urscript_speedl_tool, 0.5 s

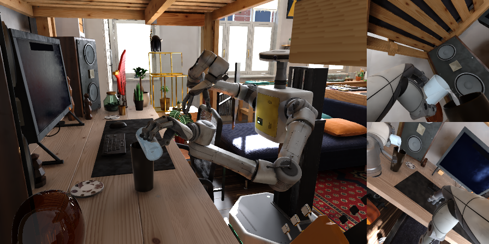R 70 262 1162, 0 100 0, -97 0 -24, 104, tips 9 -10 133, 25 112 135, 7 113 135, -11 113 131. L -108 263 732, -73 42 -54, 22 89 40, 43, tips 13 -19 134, 25 -78 135, 6 -79 135, -11 -79 131. Camera 456, 0 26 96, 100 0 0

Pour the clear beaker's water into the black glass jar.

speedl(in_tool([0.000, 0.000, 0.000, 0.00, 0.00, 0.00]), a=5) # right
rq_move(0) # right
set_thumb([0.000, 0.000, 0.000]) # right
set_index([0.000, 0.000, 0.000]) # right
set_middle([0.000, 0.000, 0.000]) # right
set_ring([0.000, 0.000, 0.000]) # right
speedl(in_tool([0.002, -0.002, -0.001, 0.01, -0.03, 0.10]), a=5) # left
rq_move(187) # left
set_thumb([0.000, 0.000, 0.000]) # left
set_index([0.000, 0.000, 0.000]) # left
set_middle([0.000, 0.000, 0.000]) # left
set_ring([0.000, 0.000, 0.000]) # left
